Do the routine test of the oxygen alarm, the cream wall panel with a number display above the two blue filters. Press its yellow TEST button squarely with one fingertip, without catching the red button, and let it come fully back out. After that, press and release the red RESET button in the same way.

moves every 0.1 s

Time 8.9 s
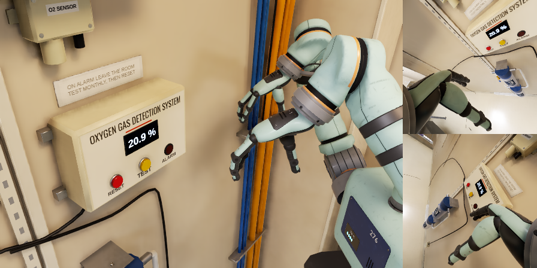C530 R538596434500600500400500490081t513490603i518589604m503589605e580589499 L528585367500600500600500510080t513510603i518411604m503411605e585589324

R502499500 L502499500
Lt506497501i500497499m500499500
Lt531478501i501492497m500492499
Lt548452489i503480488m500481496
Lt541431472i504474481m500470487
Lt509426461i504477481m500472483
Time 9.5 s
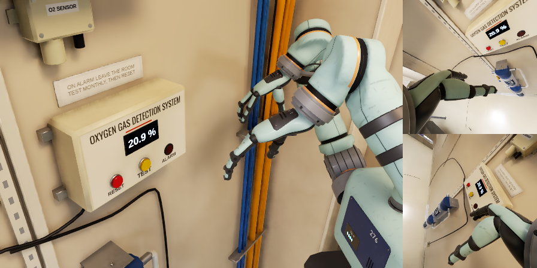C530 R538596434500600500400500490081t513490603i518589604m503589605e580589499 L528585367500600500600500510062t562467594i520394595m503390601e585589324

Lt486446469i502486487m500486490
Lt484474486i501496496m500492493
Lt490493498i501498498m500497497
Lt494502506i501506505m500518512
Lt491509511i502514511m501567514
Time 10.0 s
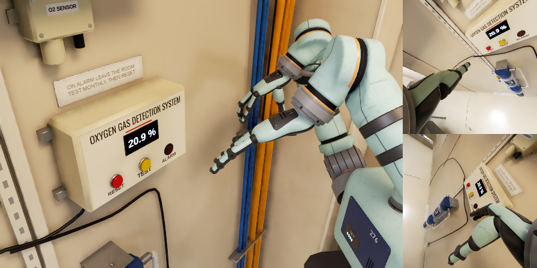C530 R538596434500600500400500490081t513490603i518589604m503589605e580589499 L528585367500600500600500510023t551417566i523384587m503378592e585589324

Lt484514513i502521514m501589481
Lt480514509m501566452
Lt482507503i500508504m500526454
Lt490506500i500503501m500503478
Li500503501m500500493
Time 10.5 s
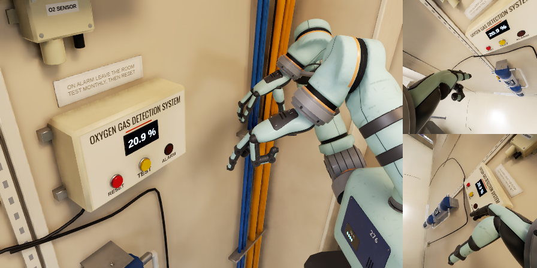C530 R538596434500600500400500490081t513490603i518589604m503589605e580589499 L528585367500600500600500510000t529426582i524405600m504467556e585589324

Lt499507497i500503502
L498503503502501503500t500509500
L494511508504503509500t499505501
L488521514507505515500
R501498499 L481531520510507521500
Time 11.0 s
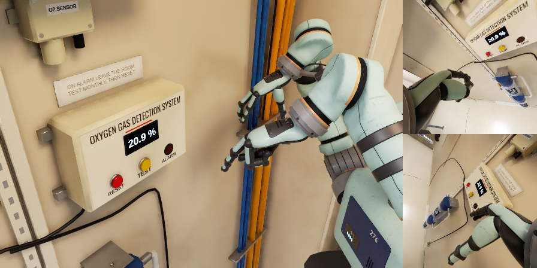C530 R538596434500600500400500490081t513490603i518589604m503589605e580589499 L524590371487599506599512506000t527434580i524407602m504467554e582594318

L477537525512508524500
L476539527512509525500
L475539528512509525500
L474538529512509525500
L473538531512509525500
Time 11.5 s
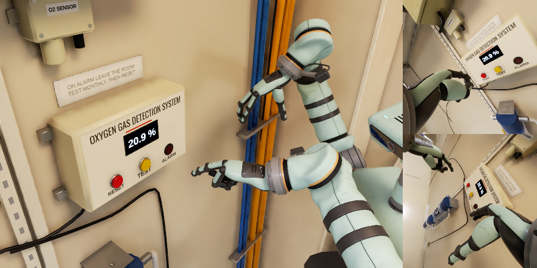C530 R538596434500600500400500490081t513490603i518589604m503589605e580588499 L508611387447579531583556499000t527435580i524408602m504467554e571614305

L471538531512510525500
L469534530513510525500
L467531530513509525500
L467526529513509526500
L467521527513509527500
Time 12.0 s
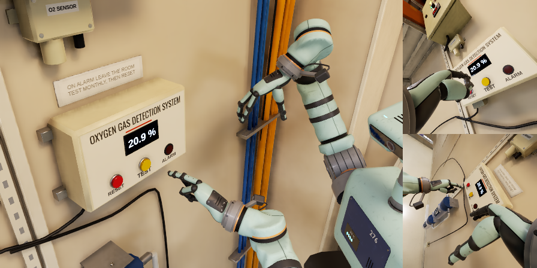C530 R538596434500600500400500490081t513490603i518589604m503589605e580588499 L489628404427539556549587504000t527435580i524408602m504467554e554648311

L473516521511507522500
L482510514507505515500
L491504508504503508500
L498501502
L501499499501500501500
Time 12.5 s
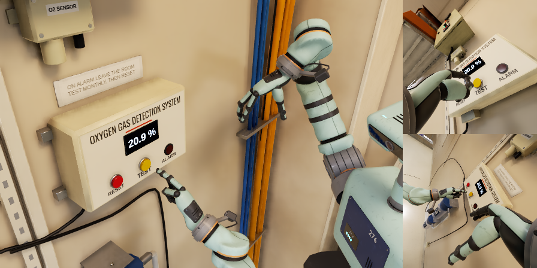C530 R538596434500600500400500490081t513490603i518589604m503589605e580588499 L480632411426515565528595510000t527435580i524408602m504467554e550668321

hold
hold
L497499503
L492500508
L490500510e495499513
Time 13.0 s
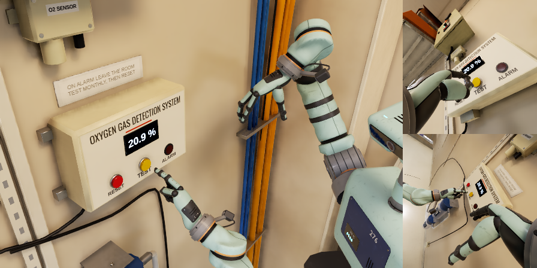C530 R538596434500600500400500490081t513490603i518589604m503589605e580588499 L478632413425514565527596511000t527435580i524408602m504467554e549668323

L490499511e495497513
L491498509e495497513
L493498507e497500510
L495499504e497498508
L497499503i500499499e498499506
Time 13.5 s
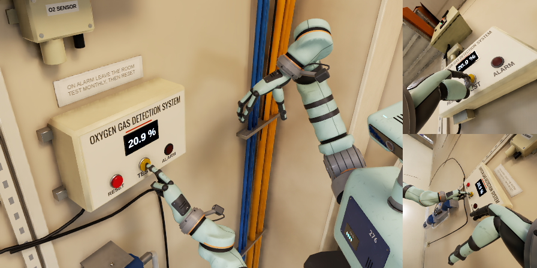C530 R538596434500600500400500490081t513490603i518589604m503589605e580589499 L473633417425514565527596511000t527435580i524407602m504467554e547667329

L497498502i500499499
L497498503
L501499500i499500500
L506499496
L508499490
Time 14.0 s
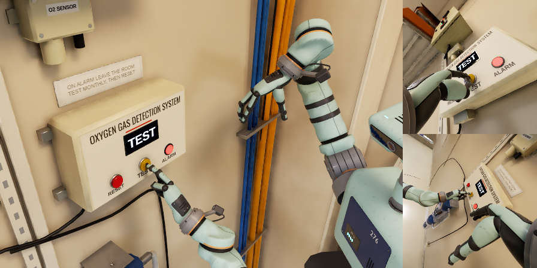C530 R538596434500600500400500490081t513490603i518589604m503589605e580589499 L473632417425514565527596511000t527435580i524407602m504467554e547668329

L510499483i500501500
L505498476
L495497471e507498482
L486498470e505498487
L480499472e504502492
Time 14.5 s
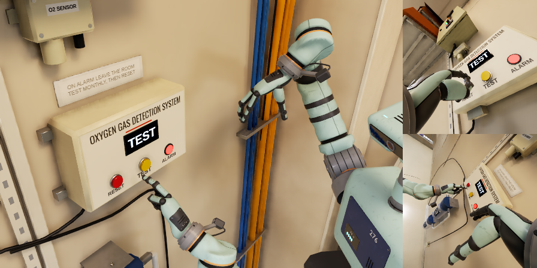C530 R539595434500600500400500490081t513490603i518589604m503589605e580588499 L471632404425514565527596511000t527435580i524408602m504467554e550668319

L480500480e501504499
L484498489e499504504
L491498495e499501503
L498499498
L502498500
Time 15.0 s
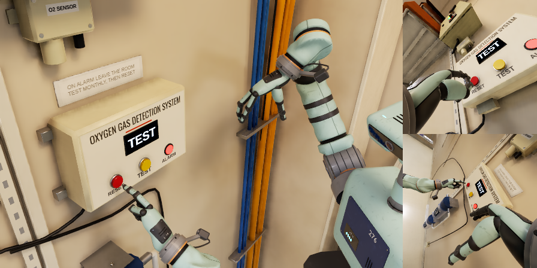C530 R538596434500600500400500490081t513490603i518589604m503589605e580588499 L464633398426514565528596511000t527435580i524408602m504467554e550669319

hold
hold
hold
hold
L502497500
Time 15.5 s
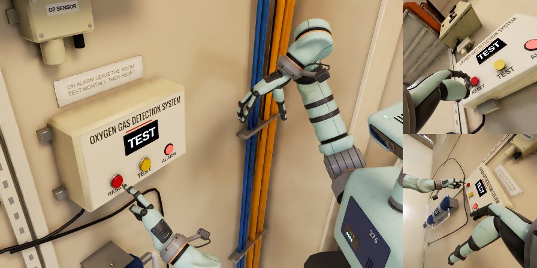C530 R538596434500600500400500490081t513490603i518589604m503589605e580588499 L464633398425514565527596511000t527435580i524408602m504467554e550669320

hold
hold
L501498500
L497498504
L493498508
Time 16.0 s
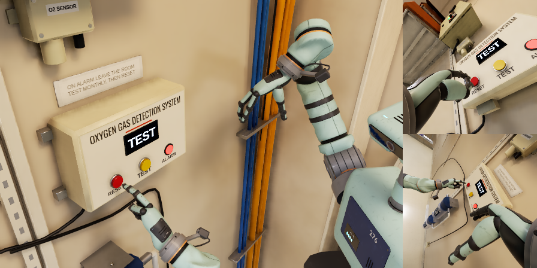C530 R538595434500600500400500490081t513490603i518589604m503589605e580588499 L463632398425514565527596511000t527435580i524408602m504467554e550669321

L492499509
L493499507
L496498505
L497498503
L499498502
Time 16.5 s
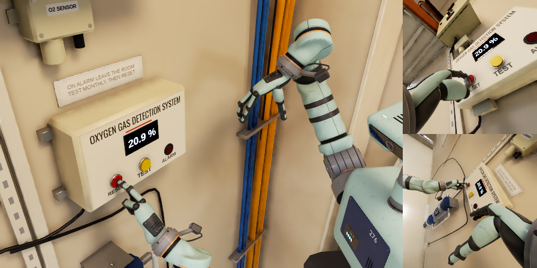C530 R538596434500600500400500490081t513490603i518589604m503589605e580588499 L459632402425514565527596511000t527435580i524409602m504467554e548669326

hold
L503499499i500499500
L509500494
L517499487i500500501
L525498481
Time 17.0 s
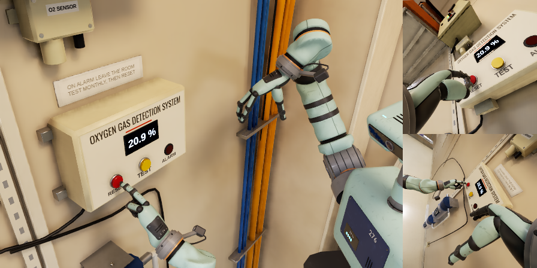C530 R538596435500600500400500490081t513490603i518589604m503589605e580588499 L463633399425514565528596511000t527435580i524408602m504467554e550669321

L532497475i500501500e516498466
L535497472i500500499e520496463
L534498473e522497465
L530499476i500499500e521499471
L522499483e517500479
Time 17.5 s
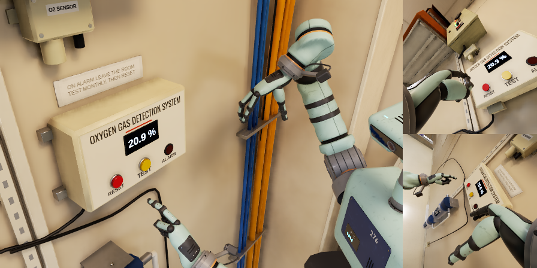C530 R539595434500600500400500490081t513490603i518589604m503589605e580588499 L480632385425514565527595511000t527435580i524408602m504467554e561668302

L515498490e512500486
L508498495e506500493
Le502501498
hold
hold
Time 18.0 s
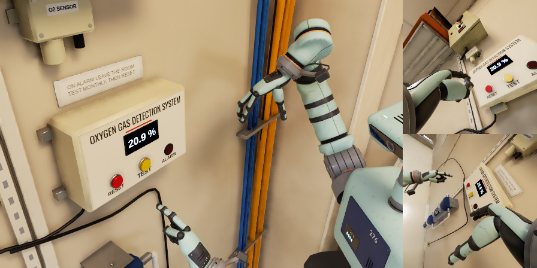C530 R538595434500600500400500490081t513490603i518589604m503589605e580588499 L483632382425514565527596511000t527435580i524408602m504467554e564667298

hold
hold
L502499500
L502499501
hold
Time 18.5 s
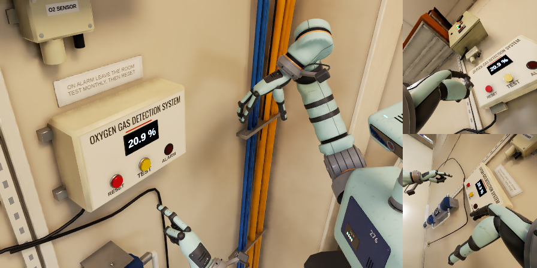C530 R538596434500600500400500490081t513490603i518589604m503589605e580588499 L483632382425514565527596511000t527435580i524408602m504467554e564668298

hold
hold
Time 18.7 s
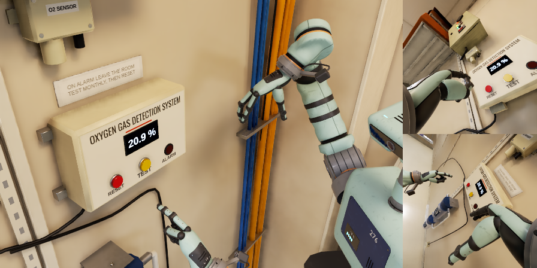C530 R538596434500600500400500490081t513490603i518589604m503589605e580588499 L483632382425514565527596511000t527435580i524408602m504467554e564668298

L502498500
done
